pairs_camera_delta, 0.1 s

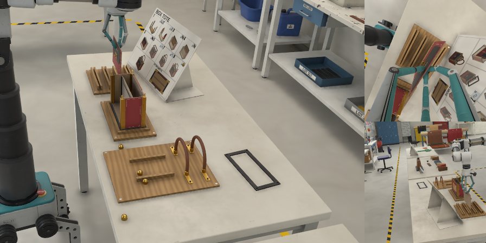R -279 -325 1905, -7 85 53, 94 -11 31, 0, tips 0 -7 198, 3 4 199, -4 4 198. Base. Camera 909, 8 -85 -53

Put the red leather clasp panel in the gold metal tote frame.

position x=+3 y=-31 z=-20 rotation rx=-0.1 ry=+0.0 rz=+0.1 grip=+58 thumb thumb_x=+0 thumb_y=+33 thumb_z=-16 index index_x=-39 index_y=-25 index_z=-27 middle middle_x=+37 middle_y=-24 middle_z=-25 | base forward=+0 left=+0 turn_left=+0.0
